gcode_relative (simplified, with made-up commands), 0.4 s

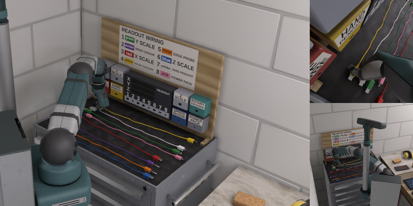R 400 614 7, -21 58 -79, 30 -73 -61, 0, tips 52 45 116, 21 43 118, 5 41 64. Base. Camera -255 -1235 1118, 41 78 -48, 90 -43 6

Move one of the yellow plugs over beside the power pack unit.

G91 G1 X0.0 Y0.5 Z7.0
